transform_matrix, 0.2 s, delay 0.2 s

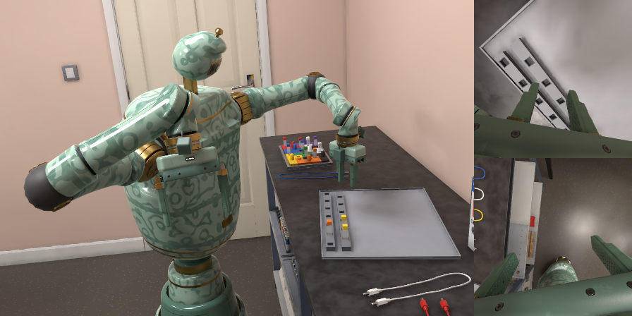R 368 -422 301, 23 -20 -95, -62 -78 1, 110. L 438 277 101, -1 0 -100, 89 -45 -1, 42. Base. Camera 887 -1104 702, -49 80 -33, 86 49 -9
right matrix: 0.749 -0.620 0.235 0.368 -0.588 -0.784 -0.197 -0.422 0.306 0.009 -0.952 0.301; gripper: 0.110
left matrix: 0.454 0.891 -0.014 0.438 0.891 -0.454 0.003 0.277 -0.004 -0.014 -1.000 0.101; gripper: 0.042
base: 0.000 0.000 0.000

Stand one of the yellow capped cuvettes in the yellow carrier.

right matrix: 0.749 -0.620 0.235 0.367 -0.588 -0.785 -0.196 -0.422 0.305 0.008 -0.952 0.301
left matrix: 0.802 0.597 -0.007 0.469 0.597 -0.802 -0.004 0.167 -0.008 -0.001 -1.000 0.100
